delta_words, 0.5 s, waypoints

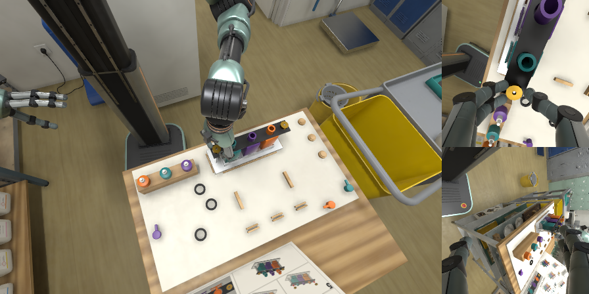R -435 496 294, 74 65 16, 65 -76 10, 126, tips 0 -75 146, 12 74 147, -12 74 147. L 17 541 221, 0 100 0, 63 0 -77, 24, tips 0 22 145, 12 -18 147, -12 -20 146. Base. Camera 692, 5 92 38, 100 -5 0

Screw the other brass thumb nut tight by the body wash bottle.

R right 0t500500500i500500500m500500500 L up 1 away 2 ccw 66 open 3t500501500i500498500m500499501 B500500500
